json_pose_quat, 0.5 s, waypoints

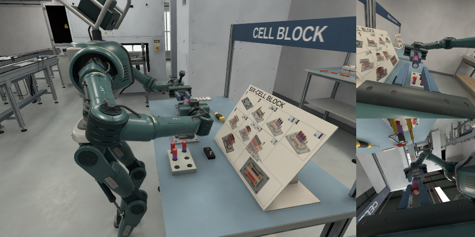R 386 -206 206, 1 100 0, -100 1 0, 17. L 386 -127 205, 0 -100 0, -100 0 0, 34. Base. Camera 208 -950 484, 16 89 -42, 98 -18 -1
{"right": {"position": [0.386, -0.206, 0.206], "rotation": [0.502, -0.500, 0.501, 0.497], "gripper": 0.017}, "left": {"position": [0.386, -0.127, 0.205], "rotation": [0.499, 0.499, -0.502, 0.499], "gripper": 0.034}, "base": [0.000, 0.000, 0.000]}

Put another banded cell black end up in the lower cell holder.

{"right": {"gripper": 0.000}, "left": {"position": [0.387, -0.162, 0.205]}}
